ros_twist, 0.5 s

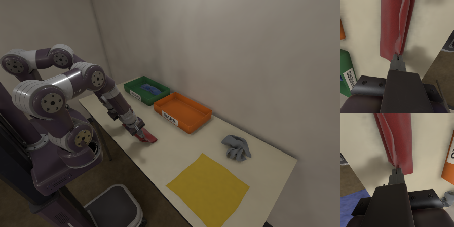R 370 -94 65, 29 0 -96, 96 1 29, 2. L 359 90 69, 29 0 -96, -96 0 -29, 2. Base. Camera 46 -713 760, 53 58 -62, 73 -69 -3

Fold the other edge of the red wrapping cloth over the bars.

right_twist: {linear: {x: -0.021, y: -0.003, z: -0.048}, angular: {x: 0.01, y: -0.11, z: 0.00}}
right_gripper: {position: 0.000}
left_twist: {linear: {x: -0.019, y: 0.002, z: -0.056}, angular: {x: 0.01, y: -0.10, z: 0.00}}
left_gripper: {position: 0.000}
cmd_vel: {linear: {x: 0.000, y: 0.000}, angular: {z: 0.000}}
